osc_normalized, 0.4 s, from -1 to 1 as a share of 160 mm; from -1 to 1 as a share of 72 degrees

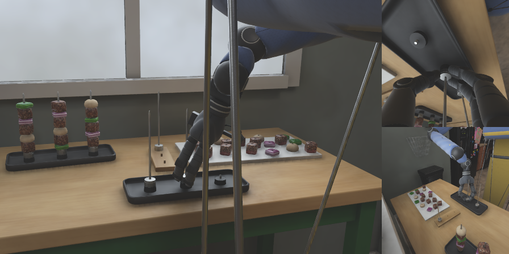R 620 -20 39, 25 27 -93, -73 68 1, 16, tips 0 -22 176, 15 16 177, -15 17 177. Camera -246 346 414, 89 -38 -26, -39 -92 2

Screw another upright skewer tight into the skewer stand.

[-0.003, 0.006, -0.004, 0.004, -0.001, -0.406, 0.99, 0.000, 0.000, 0.000, 0.000, 0.000, 0.000, 0.000, 0.000, 0.000]
